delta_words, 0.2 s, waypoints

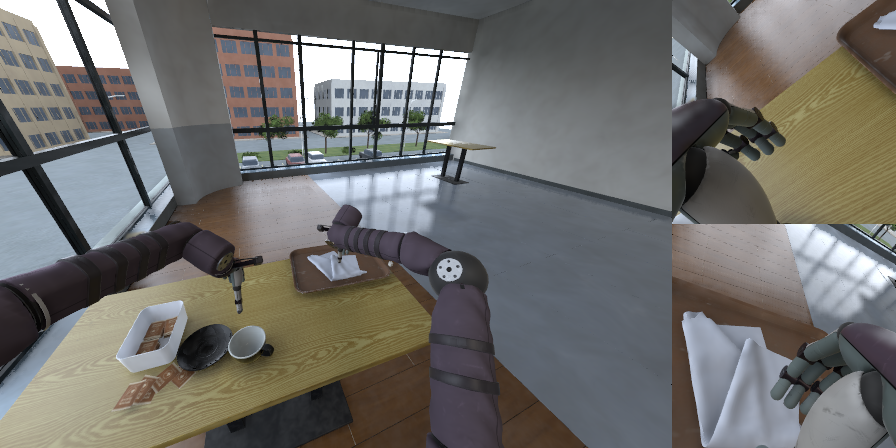R 17 541 752, -8 100 0, 12 1 99, 42, tips 15 14 140, 21 70 141, 4 71 141, -12 72 136, -27 75 121. L -291 502 506, 0 100 0, 34 0 -94, 114, tips 15 24 137, 21 -109 141, 4 -109 141, -13 -110 136, -28 -111 118. Camera 678, 0 47 89, 100 0 0

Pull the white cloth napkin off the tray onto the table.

R left 60 down 53 away 67 tipaway 1 cw 6 tipleft 1 open 2t500498500i500501500m500500500l500500500 L right 0
